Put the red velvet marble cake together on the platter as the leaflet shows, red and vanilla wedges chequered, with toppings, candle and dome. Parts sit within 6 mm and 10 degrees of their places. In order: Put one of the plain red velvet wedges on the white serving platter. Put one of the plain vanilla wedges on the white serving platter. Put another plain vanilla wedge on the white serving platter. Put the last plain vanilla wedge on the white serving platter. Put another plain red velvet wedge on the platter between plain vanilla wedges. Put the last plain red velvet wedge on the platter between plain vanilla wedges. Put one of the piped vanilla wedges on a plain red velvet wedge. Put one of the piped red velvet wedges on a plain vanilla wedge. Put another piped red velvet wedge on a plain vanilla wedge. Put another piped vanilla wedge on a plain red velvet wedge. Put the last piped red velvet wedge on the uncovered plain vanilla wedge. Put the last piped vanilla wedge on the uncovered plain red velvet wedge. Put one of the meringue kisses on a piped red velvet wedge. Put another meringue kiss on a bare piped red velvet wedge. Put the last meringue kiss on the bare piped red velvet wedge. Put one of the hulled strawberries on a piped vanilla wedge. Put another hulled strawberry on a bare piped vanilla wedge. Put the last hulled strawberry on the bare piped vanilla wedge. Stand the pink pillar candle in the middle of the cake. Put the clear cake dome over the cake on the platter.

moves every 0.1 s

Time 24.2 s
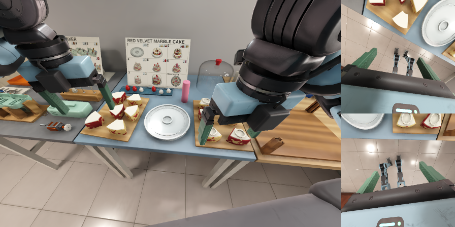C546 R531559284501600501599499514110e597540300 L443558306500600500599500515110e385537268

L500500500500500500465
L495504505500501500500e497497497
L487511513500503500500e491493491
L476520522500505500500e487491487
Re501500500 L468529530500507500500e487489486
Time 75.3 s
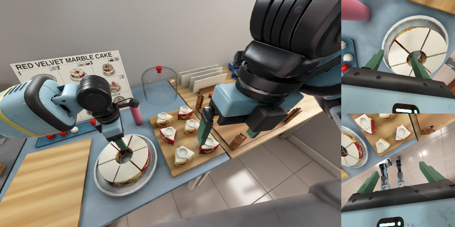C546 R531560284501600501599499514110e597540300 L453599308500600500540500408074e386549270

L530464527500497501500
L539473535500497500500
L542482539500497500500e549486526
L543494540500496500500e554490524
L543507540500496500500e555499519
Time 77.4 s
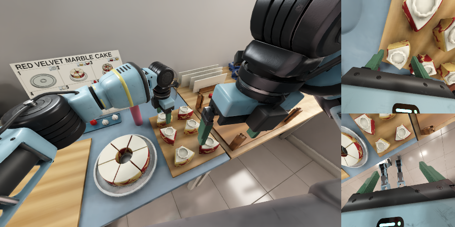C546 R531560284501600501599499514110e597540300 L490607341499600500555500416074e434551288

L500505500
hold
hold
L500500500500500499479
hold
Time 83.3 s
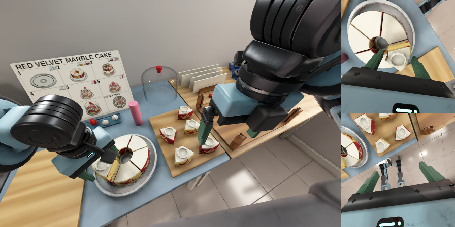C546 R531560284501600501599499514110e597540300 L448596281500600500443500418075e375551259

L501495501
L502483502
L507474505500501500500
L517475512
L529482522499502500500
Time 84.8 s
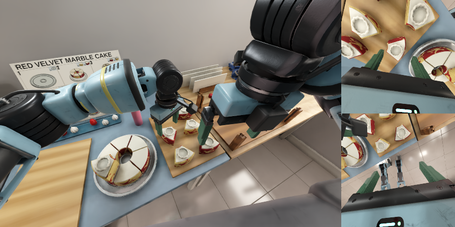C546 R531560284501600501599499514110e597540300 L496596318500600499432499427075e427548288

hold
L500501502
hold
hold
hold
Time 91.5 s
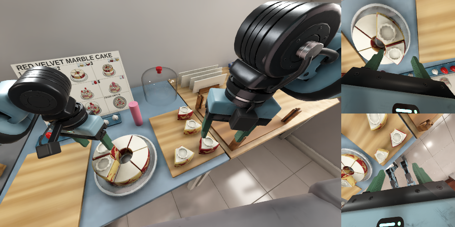C546 R532568289500600500599500486075e605536296 L439590295500600500401500513075e373548257

R504537528500539500500e514501492 L459470493
R503539528500540500500e510505494 L447478491
R503540527501540500500 L442480490
R503540526501538500500 L441481490
R503535523500533500500 L441482490
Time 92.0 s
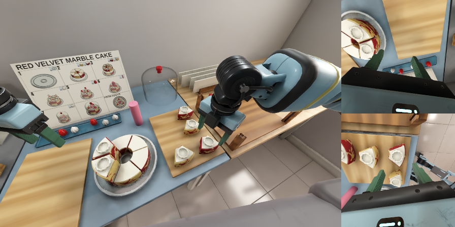C546 R535590305500600500559500419075e609541293 L409575289500600500401500513075e361543236

R503527517500525500500 L441482490
R501517510501516500500 L441482490
R501509505501509500500 L443483491
R500504502 L452486492
L462488494
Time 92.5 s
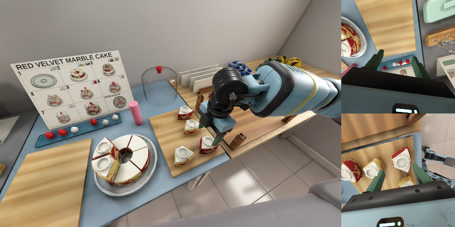C546 R535597309500600500540500408075e610545293 L380566284500600500401500512075e356542219

L475492496
L487496498
L495499499
hold
hold
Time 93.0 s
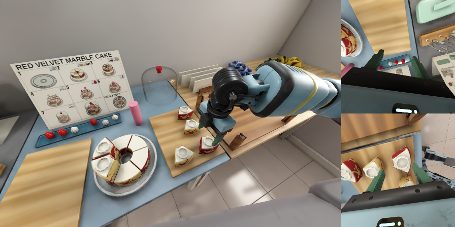C546 R535597309500600500541500409075e610545293 L374564283500600500401500513075e356542216

R504500497500505500500
R507500494500509500500
R508500494500509500500
R505500496500507500500
R502500498
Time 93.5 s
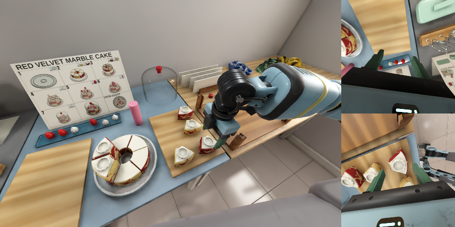C546 R538597307500600500528500404075e613546291 L374564283500600500401500512075e356542216

hold
hold
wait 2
R500511500
R500523500
R500529500e499511500
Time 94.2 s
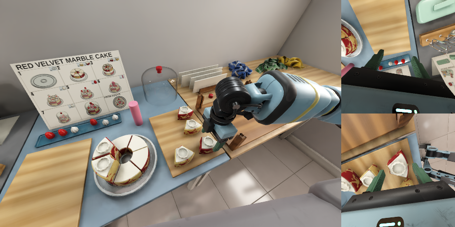C546 R538603307500600500528500404075e613548291 L374564283500600500401500512075e356542216

R500527500e499508500 Le500496498
R500520499
R500512500
R500506500
hold
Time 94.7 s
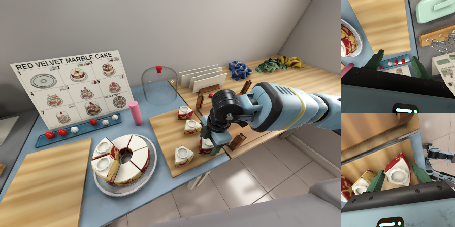C546 R538611307500600500529500404075e612551291 L374564283500600500401500512075e356541216

hold
hold
R500500500500500500479
hold
hold
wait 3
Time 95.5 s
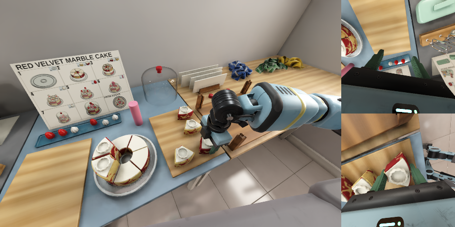C546 R538611307500600500528500404059e613551291 L374564283500600500401500512075e356541216

hold
hold
R499492499500500500493
R496479498500500500504
R486468495500499500500
R472462489499498500500
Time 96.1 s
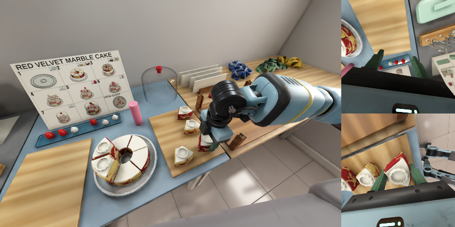C546 R534601305500600500529500404059e611548292 L374564283500600500401500512075e356541216

R457465483499498500500
R448475479500498500500e450484525
R442482477500497500500e442486524
R440484475500497500500e438488520
R440485475500497500500e436488514
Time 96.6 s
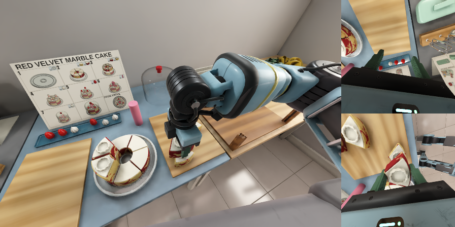C546 R504589293500600500534500406059e583540305 L374564283500600500401500512075e356541216

R440485476500497501500e436488508
R440488476499497501500e435490502
R439490475500497501500
R443493477500497500500
R449495479500497500500
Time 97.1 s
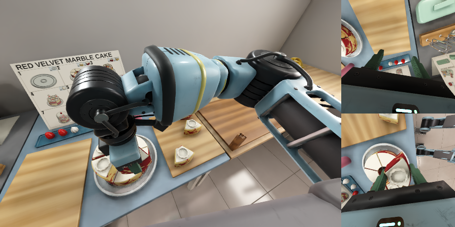C546 R472583281501600500539499408059e547535305 L374564283500600500401500512075e356541216

R462497484500498501500
R476499490
R489500496500499501500
R496500499
hold
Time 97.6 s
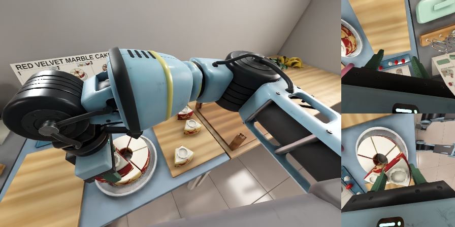C546 R463583277500600500541500409059e535534301 L374564283500600500401500512075e356541216

hold
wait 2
R503506504
R505513507
R503522506
R500528503
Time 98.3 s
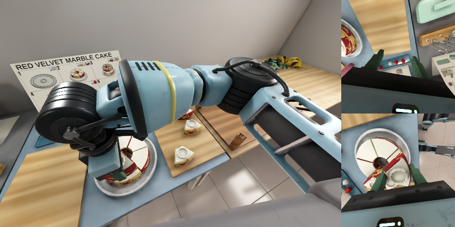C546 R464588279500600500541500409059e537537302 L374564283500600500401500512075e356541216

R498528503
R497524505
R498517505
R499509502
R500504500
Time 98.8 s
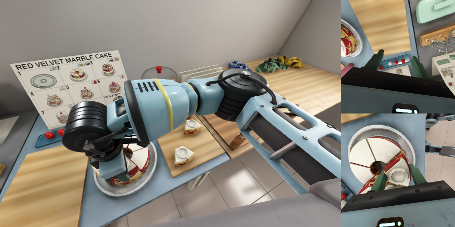C546 R463600281500600500541500409059e536543303 L374564283500600500401500512075e356541216

hold
hold
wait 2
R500500500500501500516
hold
hold
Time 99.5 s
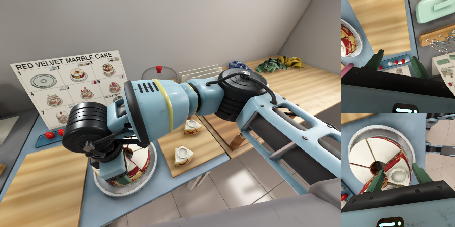C546 R463600281500600500540500408075e537543303 L374564283500600500401500512075e356541216

hold
R500494500
R501483501
R504474502
R509471504500499500500
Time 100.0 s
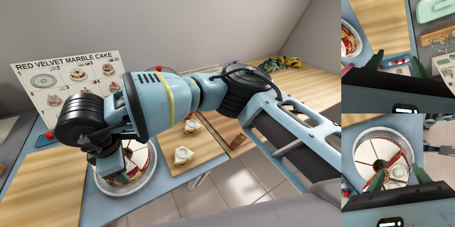C546 R464593281500600500540500408075e537540303 L374564283500600500401500512075e356541216

R520478507
R534491512500499500500
R545503516500498500500
R550510517
R553513518500498500500e557506504
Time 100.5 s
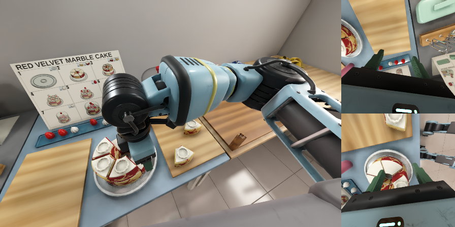C546 R483590288499600500543501410075e557539307 L374564283500600500401500512075e356541216

R554514518
R550513517500498499500
R542511514500498499500
R531508511
R519505507
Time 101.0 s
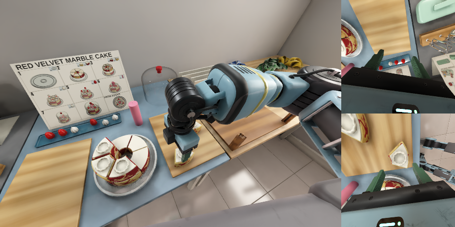C546 R507596296499600500546500411075e583543305 L374564283500600500401500512075e356541216

R509502504500499499500
hold
R500500500500500500500
hold
hold
hold
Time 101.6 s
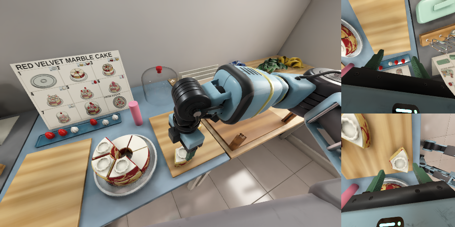C546 R510596296500600500546500411075e586544304 L374564283500600500401500512075e356541216

R503511498500501500500
R506523497500503500500
R505529498
R501528499e501513499
R500521499e499507500
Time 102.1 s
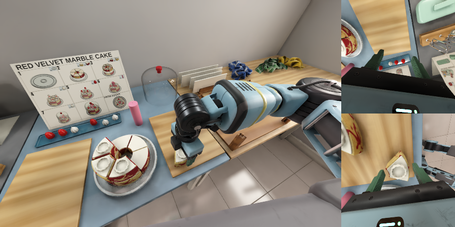C546 R511608296500600500544500410075e587550303 L374564283500600500401500512075e356541216

R500513500e499505500
R500506500
hold
hold
hold
R500500500500500500479
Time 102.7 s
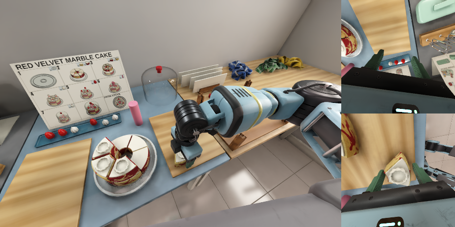C546 R511611295500600500544500410075e587551303 L374564283500600500401500512075e356541216

hold
hold
hold
hold
hold
R498492500500499500493
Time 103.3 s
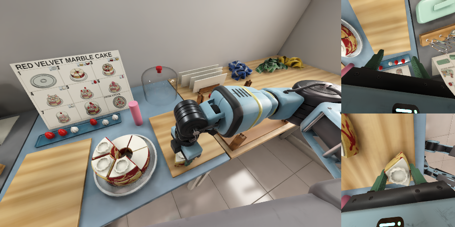C546 R511611295500600500544500410059e587551303 L374564283500600500401500512075e356541216

R496478500500497500504
R485467499500488500500
R469461497500475500500
R454461495500464500500
R446465494500458500500
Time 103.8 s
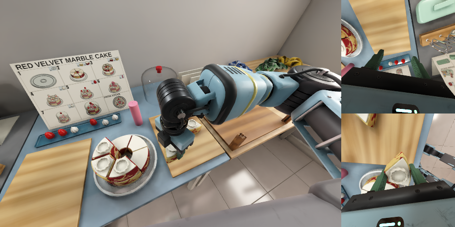C546 R499594295500600500572500430059e574542306 L374564283500600500401500512075e356541216

R445470493500457500500
R450478494500461501500
R461485496500470501500
R476491498500481501500
R489496499500490501500
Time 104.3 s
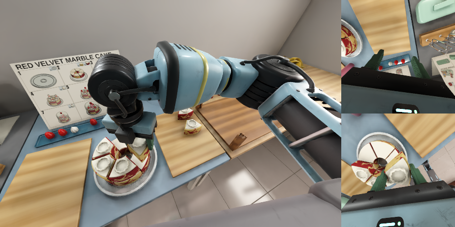C546 R476583292500600499599500485059e551537306 L374564283500600500401500512075e356541216

hold
hold
R500500500
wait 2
R499506500
R497513499501499500500
